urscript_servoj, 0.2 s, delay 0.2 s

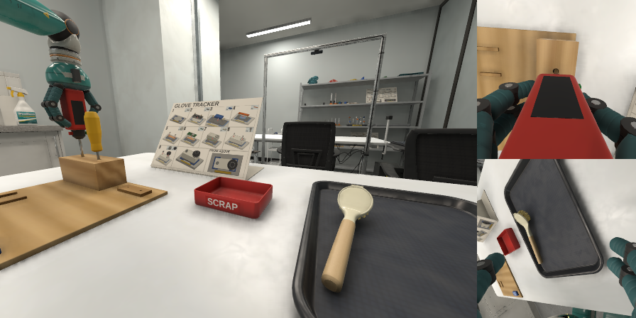R joints 156 116 -118 124 -53 60 -40, 437 -257 960, 23 60 -77, -27 -72 -64, 109, tips 0 -64 145, 12 63 146, -12 62 147. L joints 111 124 -88 70 -73 93 -19, 326 713 930, 0 0 -100, 99 16 0, 35, tips 0 25 145, 12 -27 146, -12 -27 146. Torso joints 350. Base. Head 34 12. Camera 168 53 925, 81 55 -20, 56 -83 0
servoj([2.7186, 2.0324, -2.0514, 2.1581, -0.9188, 1.0432, -0.6940]) # right
rq_move(34) # right
set_thumb([0.000, -0.064, 0.145]) # right
set_index([0.012, 0.063, 0.146]) # right
set_middle([-0.012, 0.062, 0.147]) # right
servoj([1.9308, 2.1566, -1.5376, 1.2130, -1.2704, 1.6212, -0.3372]) # left
rq_move(184) # left
set_thumb([0.000, 0.025, 0.145]) # left
set_index([0.012, -0.027, 0.146]) # left
set_middle([-0.012, -0.027, 0.146]) # left
set_torso([0.350])
set_base([0.000, 0.000, 0.0000])
set_head([0.5992, 0.2011])

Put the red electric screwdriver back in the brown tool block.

servoj([2.7188, 2.0337, -2.0510, 2.1583, -0.9189, 1.0443, -0.6942]) # right
rq_move(33) # right
set_index([0.012, 0.063, 0.147]) # right
servoj([1.9193, 2.1610, -1.5601, 1.2282, -1.2561, 1.5888, -0.3359]) # left
rq_move(214) # left
set_thumb([0.000, -0.005, 0.132]) # left
set_index([0.012, -0.002, 0.138]) # left
set_middle([-0.012, -0.003, 0.138]) # left
